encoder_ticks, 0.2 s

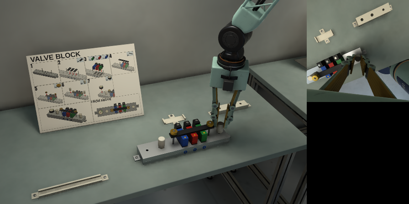R joints 52 24 130 0 27 -110, 371 -431 91, 0 0 -100, -85 53 1, 23. Torso joints 24. Camera 928 338 823, -28 -76 -58, -94 34 1
2635,2317,3525,2046,2354,800,23,24

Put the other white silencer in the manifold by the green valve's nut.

2637,2319,3527,2047,2349,798,0,24
